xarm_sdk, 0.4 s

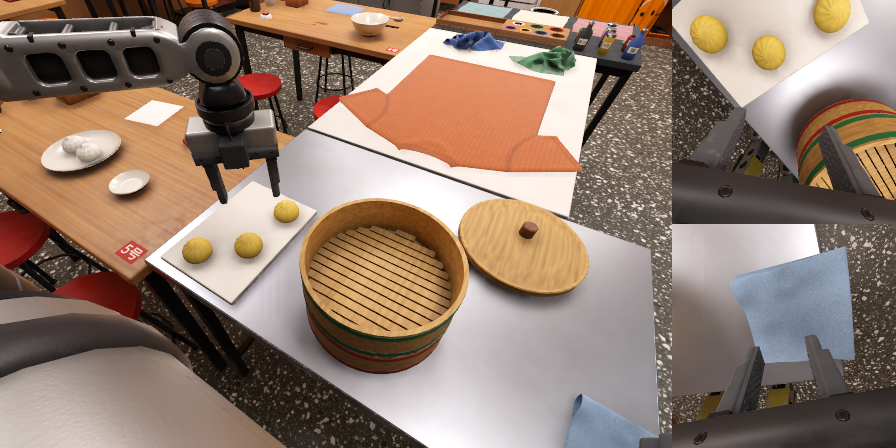R 343 -261 876, 2 17 -99, -6 -98 -17, 40. L 354 356 985, 0 0 -100, 68 -73 0, 70. Base. Head 32 48. Camera 107 42 1326, 57 35 -74, 53 -85 0
right.set_servo_cartesian([343.3, -261.2, 876.2, -170.1, -0.3, -3.4])
right.set_gripper_position(311)
left.set_servo_cartesian([354.1, 355.8, 985.0, 179.9, 0.3, 42.8])
left.set_gripper_position(542)
base.move(0.0, 0.0, 0.0)
head.move(31.9, 48.1)

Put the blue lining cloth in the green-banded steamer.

right.set_servo_cartesian([343.3, -261.1, 876.0, -170.2, -0.3, -3.4])
left.set_servo_cartesian([357.5, 394.2, 962.4, 180.2, 0.3, 50.9])
left.set_gripper_position(573)
base.move(0.2, 0.1, 0.0)
head.move(31.8, 48.0)
